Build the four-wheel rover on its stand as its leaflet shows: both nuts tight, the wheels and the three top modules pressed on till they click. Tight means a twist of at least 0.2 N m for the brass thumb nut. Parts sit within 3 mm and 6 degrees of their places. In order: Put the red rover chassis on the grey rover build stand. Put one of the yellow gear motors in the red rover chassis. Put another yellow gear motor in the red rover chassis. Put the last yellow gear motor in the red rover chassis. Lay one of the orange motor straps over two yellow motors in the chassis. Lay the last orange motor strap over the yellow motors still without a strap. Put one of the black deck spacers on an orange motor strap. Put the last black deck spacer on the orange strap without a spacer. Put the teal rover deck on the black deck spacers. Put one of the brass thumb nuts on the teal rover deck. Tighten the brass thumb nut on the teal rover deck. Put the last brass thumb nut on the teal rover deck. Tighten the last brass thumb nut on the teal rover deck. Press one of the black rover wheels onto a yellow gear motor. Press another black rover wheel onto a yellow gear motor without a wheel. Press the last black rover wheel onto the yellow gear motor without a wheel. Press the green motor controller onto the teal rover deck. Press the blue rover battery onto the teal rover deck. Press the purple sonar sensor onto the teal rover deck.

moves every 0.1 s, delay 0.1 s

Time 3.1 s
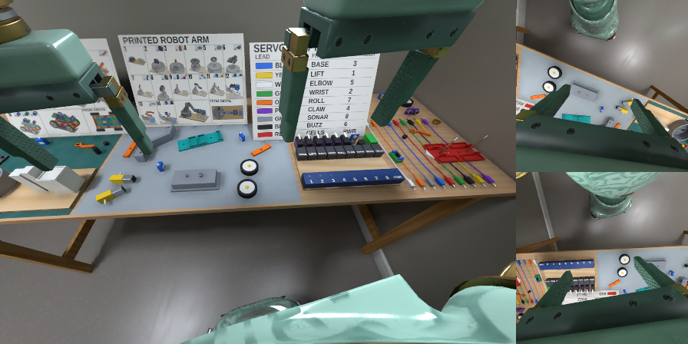C552 R523535292500600500403500477110e589504306 L447545290498600501403499476110e384509258

hold
L496499498500498500500
L489499497500496500500
R500499499 L476500494500491500500
L462500491500485500500
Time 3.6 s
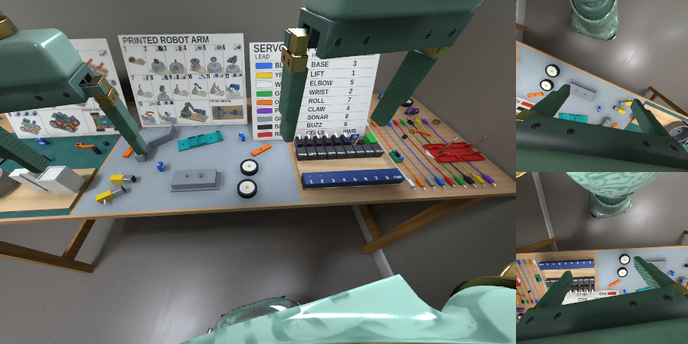C552 R523535292500600500403500477110e589504306 L442545289499600501405499470110e381510254

L452500488500481500500
L448500486500480500500
L446499485500479501500
L446498485500478501500
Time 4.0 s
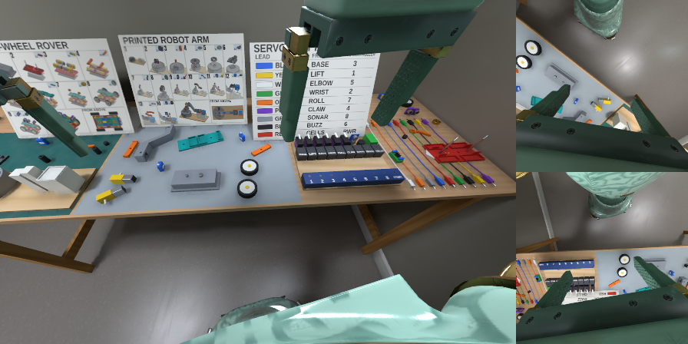C552 R523535292499600500403500477110e589504306 L420545284499600501417499444110e371514236

L448498486500478501500
L451499487499480501500
L460499489499484501500
L473500492500489501500
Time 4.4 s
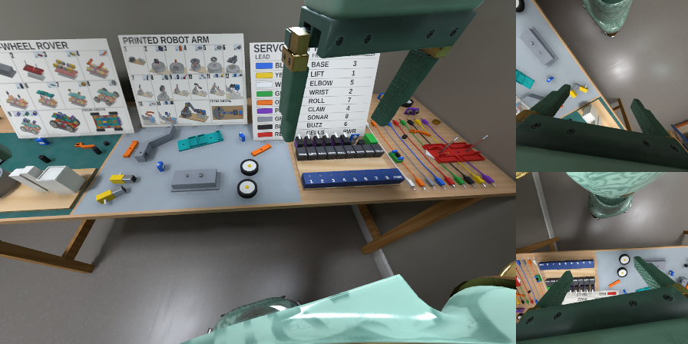C552 R523534292500600500403500477110e589504306 L400544279499600500437499422110e366519221

L485500496500494501500
hold
L499499500
hold
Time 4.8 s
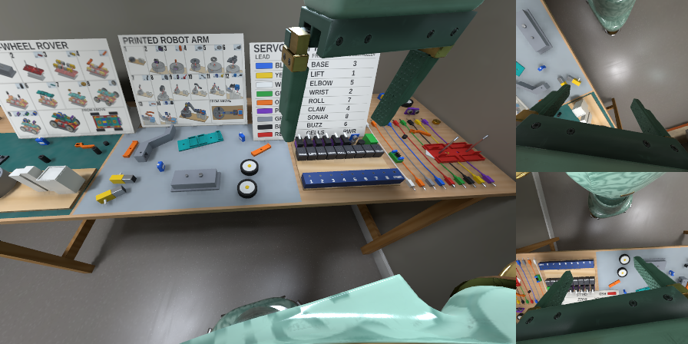C552 R523535292500600500403500477110e589504306 L396544278498600500441499419110e366520219

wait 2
R500499499
R500495499e501493496 L501495499e500496499
R501487498e503483492 L501487498e501488498
R501478497501500500500e504475489 L501478498501500500500e502479497
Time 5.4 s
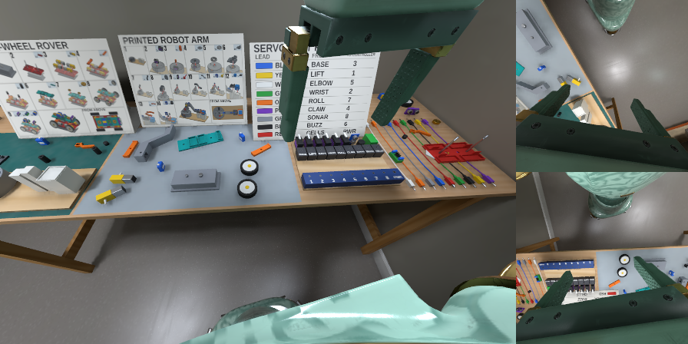C552 R523534292500600500403500477110e589502304 L396544278498600500441499419110e366519219

R501473497e503472488 L501473498e503474497
R500475499e502474490 L500474499e503475498
R500477501e502476491 L500477500e503476498
R500481501e502479493 L500481500e502479498
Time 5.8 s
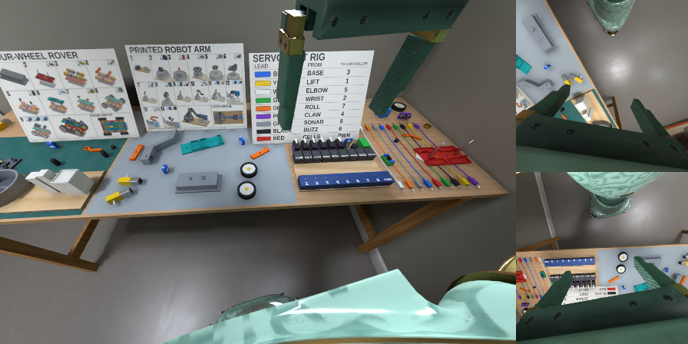C552 R522532296500600501403500477110e589500304 L395542282498600500441499419110e366517222

R500481499e502479493 L500481500e502479498
R500480499e502478493 L500480500e502478498
R500479500e502477493 L500480500e503477498
R500481501e502479494 L500481500e502477498
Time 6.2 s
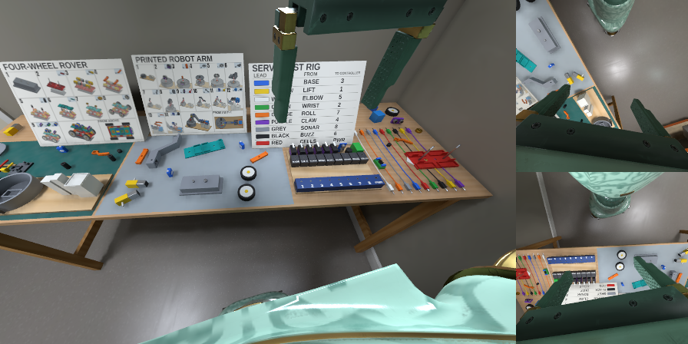C552 R521533299500600501403500477110e589499305 L394543286498600500441499419110e367517224

R500487501e502481496 L500486501e502480498
R500494501e502489498 L500494501500500500500
Re501497499
R500500501499500500500
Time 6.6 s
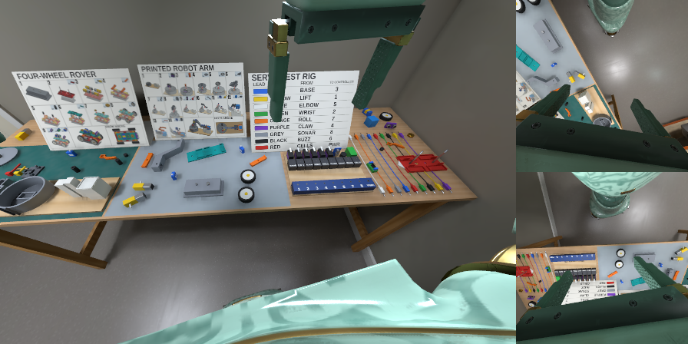C552 R520536302500600501403500477110e589501306 L393546289498600500441499419110e366519227

L500498501500500500500
L500498500
hold
B503498497
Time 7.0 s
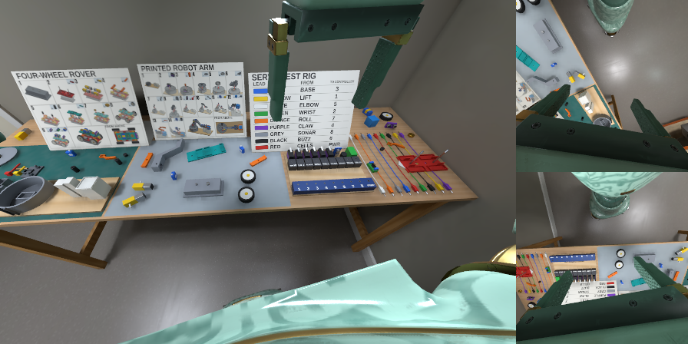C552 R520535302500600500403500477110e589501306 L393545288498600500441499419110e366518226

B507495492
B513492485
B518488480
B522485476
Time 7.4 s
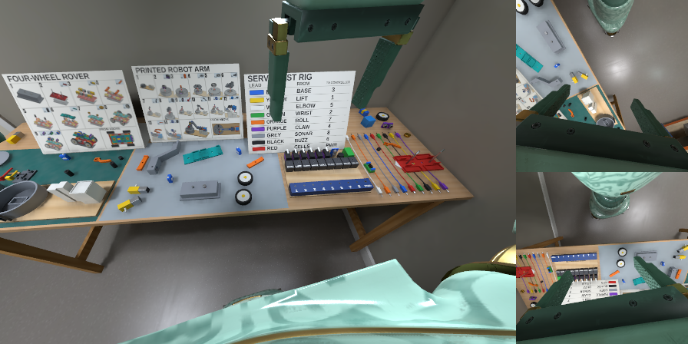C552 R520535302500600500403500477110e590501307 L393545288498600500441499419110e367518229

B524483472
B525483471
B525483471
B523484473
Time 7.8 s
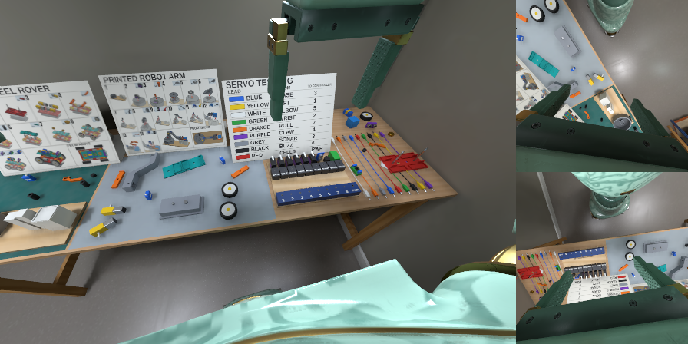C552 R520535302500600500403500477110e590501306 L393545288498600500441499419110e367518229

B520486477
B516489482
B512493487
B506496493
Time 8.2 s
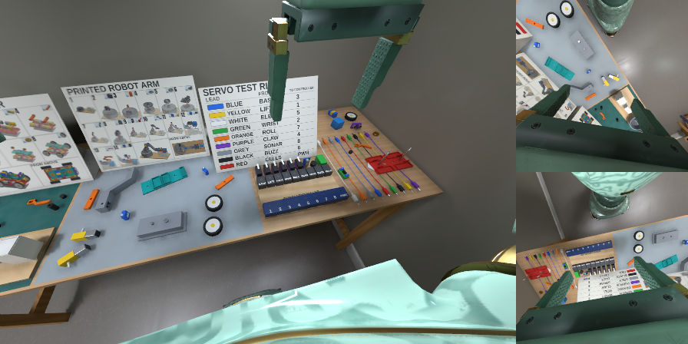C552 R520535302500600500403500477110e589501306 L393545288498600500441499419110e366518227

hold
hold
hold
hold
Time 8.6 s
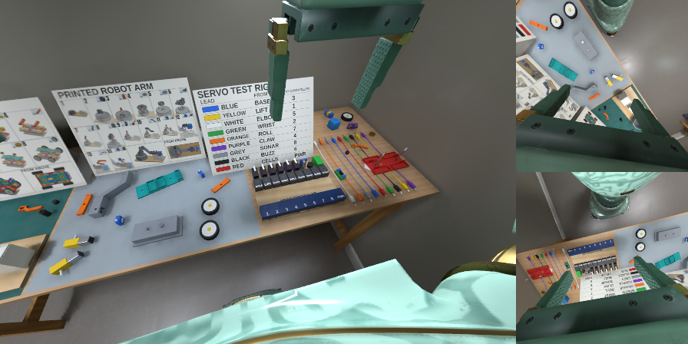C552 R520535302500600500403500477110e589501306 L393545288498600500441499419110e366518227

R506504504500502500481
R514509508500506500500
R527516516500511500500
R539522523500515500500
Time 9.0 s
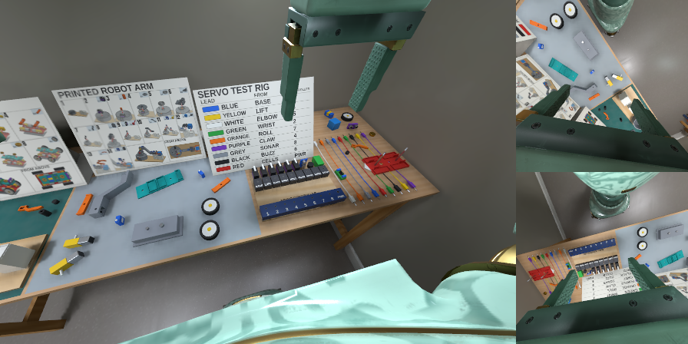C552 R524538305500600500402500482091e595504305 L393545288498600500441499419110e367518226

R546526526500517500500
R547528526500518500500
R546529527501519499500
R545528528501519499500
